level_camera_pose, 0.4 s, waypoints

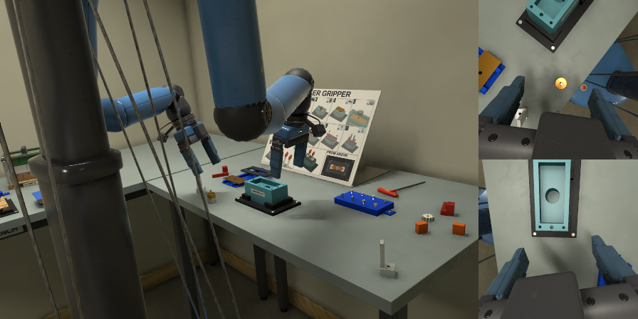R 94 321 1027, -16 98 14, 67 0 74, 93. L -129 325 1138, 36 91 -18, -44 0 -90, 94. Base. Camera 1238, -3 27 96, 99 10 0
R524580507484598514567500574093 L468581535536591482456500410094 B500500500

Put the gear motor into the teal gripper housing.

R535580496466591522553499585093
